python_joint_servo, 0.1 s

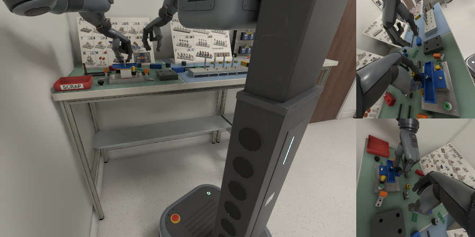R joints 93 60 -98 111 -116 43 -122, 508 -28 988, 0 0 -100, 88 47 0, 36, tips 17 20 124, 26 73 125, 6 73 125, -13 40 66. L joints 47 54 -50 101 93 -62 -41, 554 105 943, 0 0 -100, -8 100 0, 7, tips 17 -31 123, 25 -65 124, 6 -44 67, -13 -40 59. Torso joints 711. Base. Camera -278 454 1104, 68 -55 -48, -63 -78 1
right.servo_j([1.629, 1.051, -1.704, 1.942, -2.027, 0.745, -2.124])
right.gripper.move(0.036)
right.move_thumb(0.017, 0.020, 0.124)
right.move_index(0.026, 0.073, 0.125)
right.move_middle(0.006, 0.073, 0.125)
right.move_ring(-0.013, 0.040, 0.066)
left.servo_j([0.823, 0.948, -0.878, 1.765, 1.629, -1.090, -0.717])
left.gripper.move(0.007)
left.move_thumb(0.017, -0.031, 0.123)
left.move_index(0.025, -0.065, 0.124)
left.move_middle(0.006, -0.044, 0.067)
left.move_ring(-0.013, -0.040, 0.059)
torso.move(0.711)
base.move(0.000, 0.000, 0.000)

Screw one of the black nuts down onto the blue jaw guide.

right.servo_j([1.628, 1.052, -1.704, 1.941, -2.025, 0.742, -2.127])
right.gripper.move(0.037)
right.move_thumb(0.017, 0.021, 0.124)
right.move_middle(0.006, 0.074, 0.125)
left.servo_j([0.945, 0.795, -0.883, 1.498, 1.820, -1.410, -1.245])
left.gripper.move(0.000)
left.move_thumb(0.019, -0.045, 0.119)
left.move_index(0.024, -0.052, 0.120)
left.move_middle(0.006, -0.044, 0.065)
left.move_ring(-0.013, -0.041, 0.058)
